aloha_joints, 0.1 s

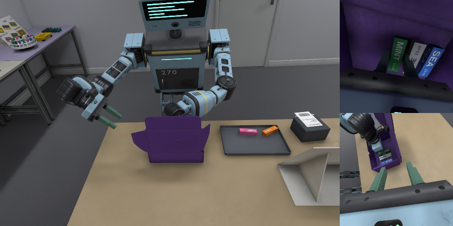R joints 101 26 -24 56 85 -105 -55, 654 -237 250, 9 73 -68, 99 -16 -5, 49. L joints 104 3 -80 61 73 -92 56, 585 -3 25, 1 0 -100, -1 -100 0, 32. Torso joints 395. Base. Camera 1321 47 782, -80 -8 -60, -5 100 -6
[1.817, 0.047, -1.388, 1.064, 1.275, -1.599, 0.979, 0.29, 1.760, 0.461, -0.414, 0.985, 1.492, -1.828, -0.963, 0.45, 0.395, 0.000, 0.000, 0.000]

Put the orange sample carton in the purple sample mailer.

[1.873, 0.061, -1.343, 1.105, 1.305, -1.676, 0.997, 0.29, 1.759, 0.462, -0.414, 0.988, 1.492, -1.828, -0.961, 0.45, 0.395, 0.000, 0.000, 0.000]
